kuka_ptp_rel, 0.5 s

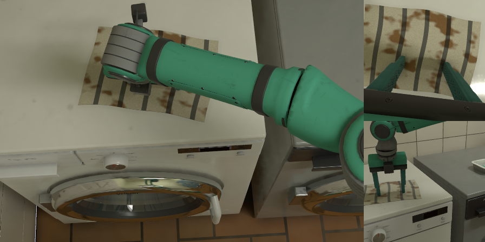R joints -4 89 -106 60 81 -72 79, 773 366 16, 27 -6 -96, -21 -98 0, 85. Camera 322 295 991, 35 2 -94, -5 -100 -4

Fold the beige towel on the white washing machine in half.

PTP_REL {A1 8.91, A2 0.69, A3 0.14, A4 12.19, A5 -2.46, A6 1.34, A7 -1.25}
GRIP(85.3)
